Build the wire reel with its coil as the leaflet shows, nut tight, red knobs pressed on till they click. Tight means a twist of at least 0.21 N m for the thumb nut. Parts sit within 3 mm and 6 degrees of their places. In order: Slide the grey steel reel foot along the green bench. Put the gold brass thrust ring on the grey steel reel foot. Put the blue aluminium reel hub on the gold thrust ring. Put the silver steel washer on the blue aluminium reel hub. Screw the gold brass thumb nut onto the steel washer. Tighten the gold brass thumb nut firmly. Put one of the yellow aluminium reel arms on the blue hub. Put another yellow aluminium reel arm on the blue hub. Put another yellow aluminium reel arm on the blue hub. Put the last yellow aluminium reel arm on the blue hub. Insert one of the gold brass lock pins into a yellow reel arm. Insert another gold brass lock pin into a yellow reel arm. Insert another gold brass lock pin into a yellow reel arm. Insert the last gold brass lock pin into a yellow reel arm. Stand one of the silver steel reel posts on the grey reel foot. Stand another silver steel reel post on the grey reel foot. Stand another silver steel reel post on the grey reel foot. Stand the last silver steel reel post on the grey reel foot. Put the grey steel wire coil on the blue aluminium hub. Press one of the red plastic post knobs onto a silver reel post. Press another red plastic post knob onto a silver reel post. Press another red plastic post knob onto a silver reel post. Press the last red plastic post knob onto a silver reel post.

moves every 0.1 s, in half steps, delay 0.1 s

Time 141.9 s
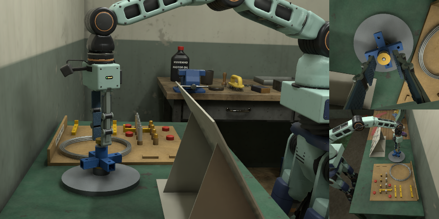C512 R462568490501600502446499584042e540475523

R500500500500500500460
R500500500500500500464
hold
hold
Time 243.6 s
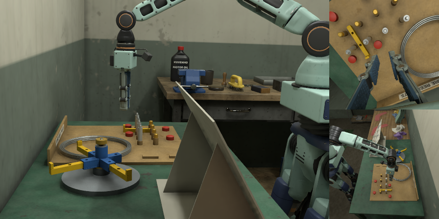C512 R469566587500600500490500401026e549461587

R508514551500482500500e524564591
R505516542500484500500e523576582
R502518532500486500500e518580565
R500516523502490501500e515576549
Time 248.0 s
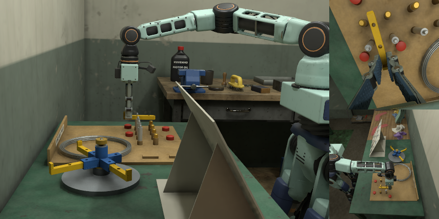C512 R471576601500600500509500400013e556490613

R506454483500522500500
R508468477500528500500
R510486472501532498500
R511496468501534498500
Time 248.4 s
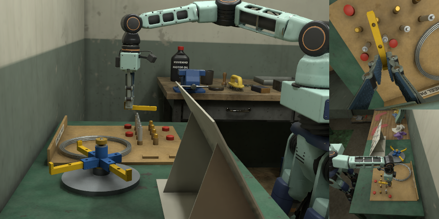C512 R472568596500600500491500400013e557483613

R512498466498534499500e503490499
R513496468500532500500
R512498470500532500500
R513498468498532499500
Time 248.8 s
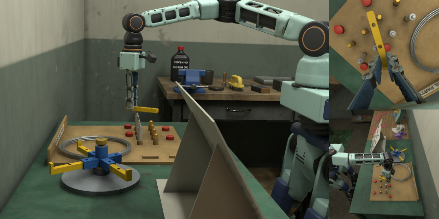C512 R474567590500600500469500405013e557480612

R513498468498534499500e501490496
R514498467501534498500
R514498467501534498500
R512498466500532500500
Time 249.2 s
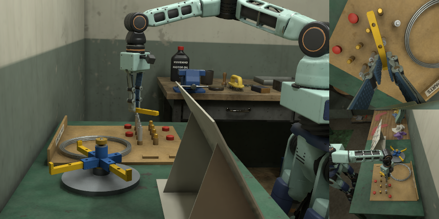C512 R477567582500600500443500418013e558477611

R511498468500532500500
R514498467498534499500e499490496
R512498466498534499500
R513498468500532500500
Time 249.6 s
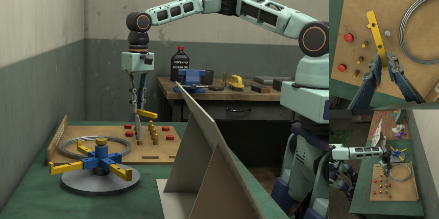C512 R480567575500600500424500435013e558474609

R513498468500532500500
R513498468500534500500
R511498468498534499500
R512498466499532497500e495490490
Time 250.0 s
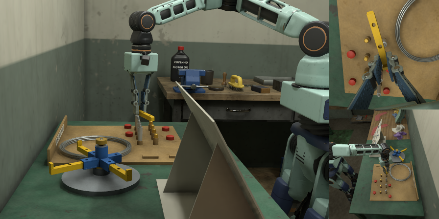C512 R483566568500600500410500456013e557470607

R511498468500532500500
R512502466500534500500
R514504460500534500500
R513504456500532500500e492490480
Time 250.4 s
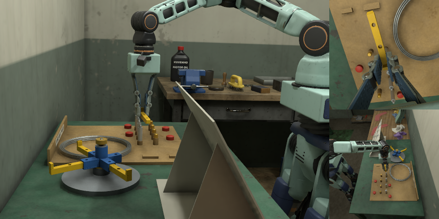C512 R485566560500600500402500480013e556467604

R513504456500532500500
R513506456498534499500
R513506456498534499500
R513504456500532500500
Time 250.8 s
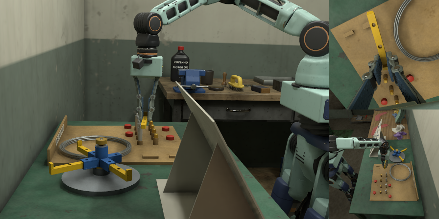C512 R488568551500600500400500505013e554464599

R514504454500532500500e489492475
R514506454500534500500
R511506455498534499500
R513506456498532499500
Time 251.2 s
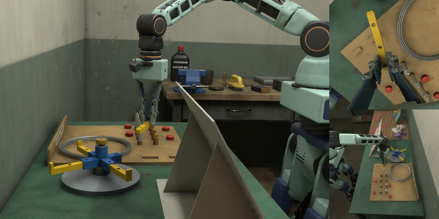C512 R491569541500600500405500530013e552462593

R513506456500532500500
R513506456500534500500
R514506454500534500500e487494470
R514506454500532500500
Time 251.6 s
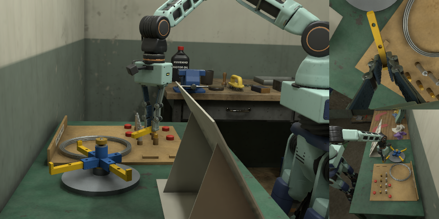C512 R493570532500600500414500550013e550459586

R514508454500532500500
R511512455498532499500
R509514461500528500500
R503520467500522500500
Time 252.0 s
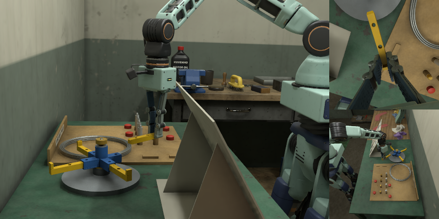C512 R496573521500600500430500572013e547458579

R500526470500516500500
R498528476498512499500
R498526482499508502500e487518489
R498520487499506502500
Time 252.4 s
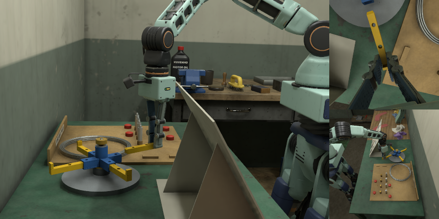C512 R496578516501600500439500579013e544461573

R499514489
R498506495500502500500
hold
hold
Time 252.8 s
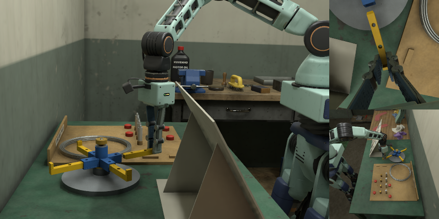C512 R496581513500600500441500581013e542463571

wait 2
R495498502
R491498501
R492500497
R494500494
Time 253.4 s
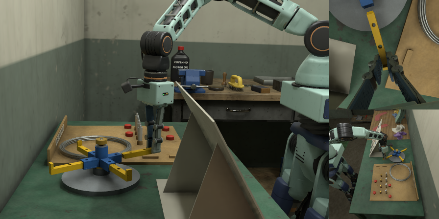C512 R495581514500600500441500581013e542463571

R494500494
R493500496
R493500496
R493500496
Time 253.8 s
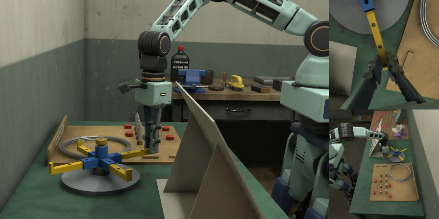C512 R494581513500600500441500581013e541464570

R493498496
R493498496
R491498495
R489498494
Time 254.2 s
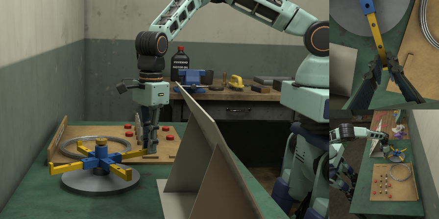C512 R492581512501600500441500581013e540465569

R492500493
R492500493
R492500493
R490498492
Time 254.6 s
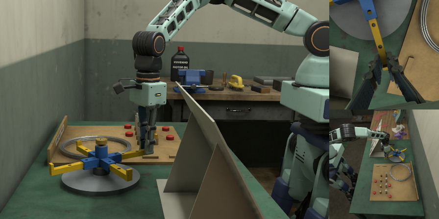C512 R490581510501600500441500581013e540466568

R492498493
R489498494
R491498495
R491498495
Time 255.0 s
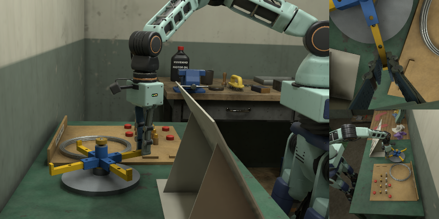C512 R488581509501600500441500581013e539468566

R492498493499500502500
R494500494
R495500496
hold
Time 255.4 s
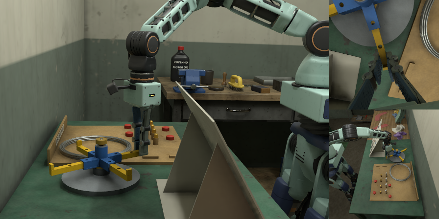C512 R486581508501600500441500581013e538469565

R496498499
hold
hold
hold
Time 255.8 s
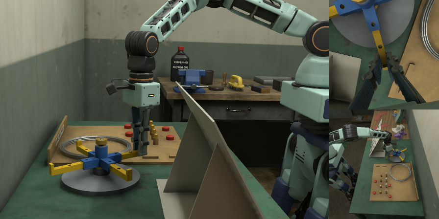C512 R486581507501600500441500581013e538469565

R500498500
R498500499
hold
R497500497
hold
R497500497
hold
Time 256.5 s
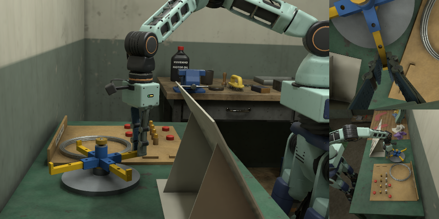C512 R486581507501600500441500581013e538469564

hold
R498500499499500502514
R498500499499500502515
R500500500
R502500501
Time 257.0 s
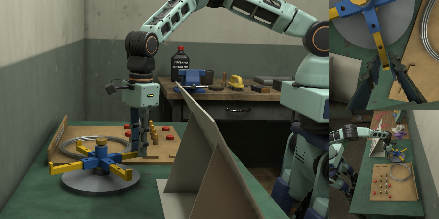C512 R485581507500600500441500581028e538469564

hold
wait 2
R502492501
R502484501
R501474503
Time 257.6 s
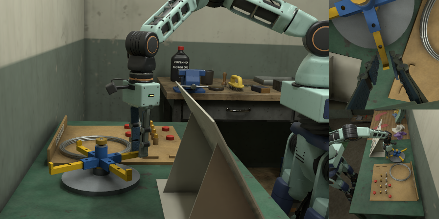C512 R486580507500600500441500581028e538468565

R501468503e508490509
R504464508
R507462515
R509468530500504500500
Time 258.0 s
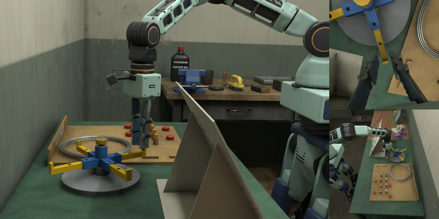C512 R486574508500600500441500581028e540465566

R512478544497506501500
R517488556497506503500
R519494562497508503500
R519498562497508503500e530478548
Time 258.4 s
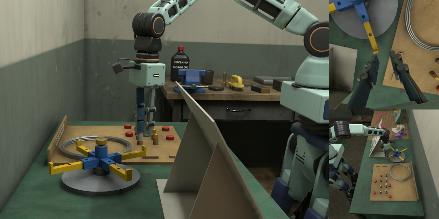C512 R489569517498600499444500583028e546458574

R516500563499508504500
R518500565499508504500
R518498563497506503500
R518498563497506503500e536484544
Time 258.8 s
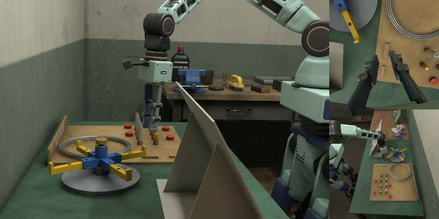C512 R492568529495600497449500586028e553453583

R518498563499508504500
R516498563499508504500
R515498562497508501500
R513506561497506501500
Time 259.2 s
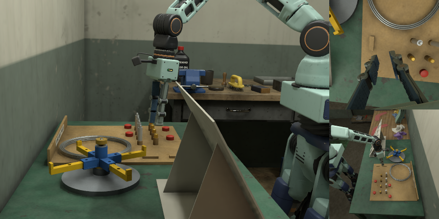C512 R496568544491599496454500589028e561449592

R509514560499504502500e524504534
R505520554
R498522548
R497522539
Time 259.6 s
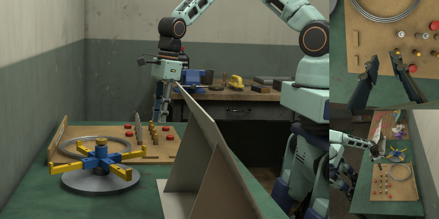C512 R499570556490599495457500590028e566449599

R498520531
R498514525
R499510516
R499506508
